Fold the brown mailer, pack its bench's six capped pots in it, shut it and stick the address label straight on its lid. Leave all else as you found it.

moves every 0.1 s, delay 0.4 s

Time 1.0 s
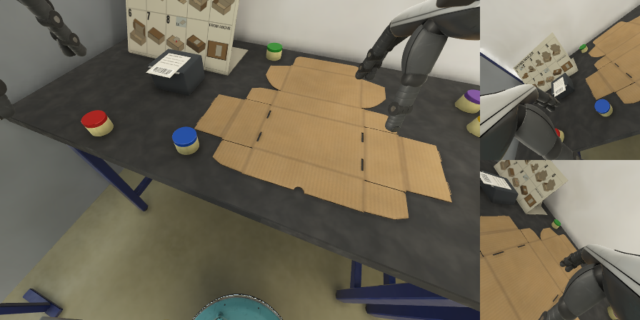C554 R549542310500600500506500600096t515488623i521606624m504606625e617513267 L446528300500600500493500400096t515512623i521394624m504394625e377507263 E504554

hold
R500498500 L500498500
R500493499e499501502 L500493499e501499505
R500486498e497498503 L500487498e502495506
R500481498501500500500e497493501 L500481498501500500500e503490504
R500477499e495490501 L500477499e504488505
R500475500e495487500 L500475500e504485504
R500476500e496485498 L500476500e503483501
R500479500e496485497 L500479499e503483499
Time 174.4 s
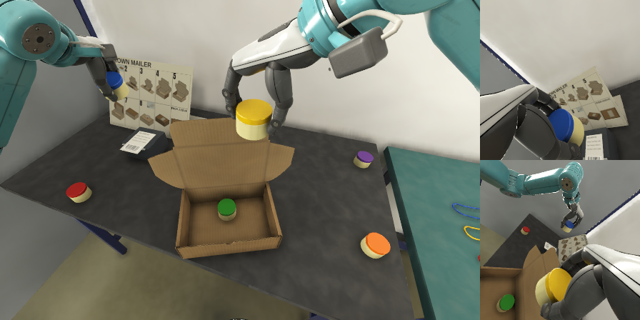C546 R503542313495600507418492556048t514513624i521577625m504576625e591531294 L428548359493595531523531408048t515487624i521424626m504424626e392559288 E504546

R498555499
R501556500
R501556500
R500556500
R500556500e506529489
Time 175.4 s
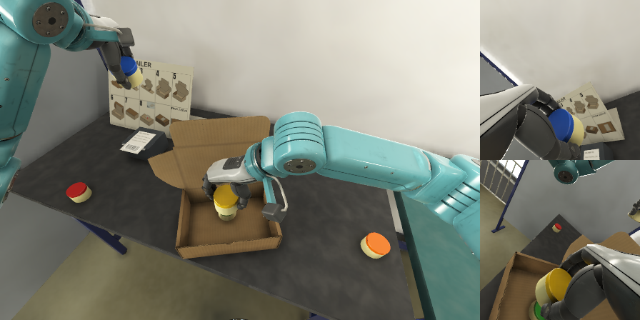C546 R492594308495600502409495541048t514513624i521577625m504576625e587561292 L438542358494593536518536408048t515487624i521424626m504424626e398556294 E504546

hold
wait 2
R500521500
R500543500500499500500
R501551500
R501547500
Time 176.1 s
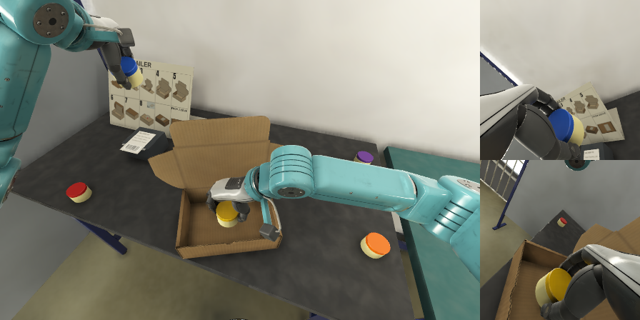C546 R492605308495600502409494541048t514513624i521577625m504576625e588569288 L438542358494593536518536408048t515487624i521424626m504424626e398556294 E504546

R500537499
R500525499
R500512500
R500504500
hold
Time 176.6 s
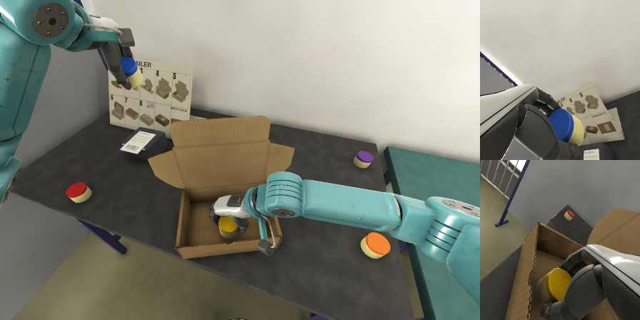C546 R492625308495600502409495540048t514513624i521577625m504576625e588578283 L437542358494593535518536408048t515487624i521424626m504424626e398556294 E504546

Lm501508497
Rt501513499i500492499m501496499
Rt500504500i500497500m500499500
Rt500499500i500501500m500501500
Rt500499500i500501500m500501500
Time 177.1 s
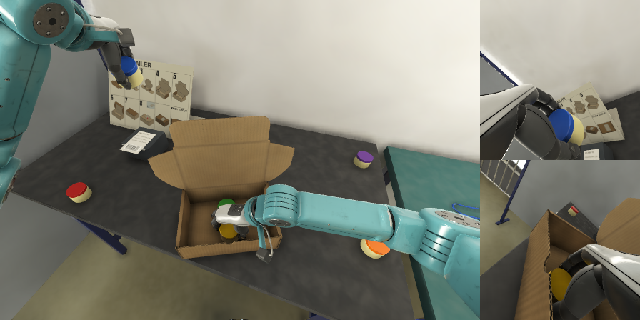C546 R492631308495600502409494540048t514513624i521577625m504576625e587581281 L438542358494593536518536409048t515487624i521424626m504424626e398556294 E504546

Rt500499500i500502500m500502500
Rt500498500i500502500m500503500
Rt500495500i500506500m500507500
Rt501490500i500511500m500512500
Rt501493500i500510500
hold
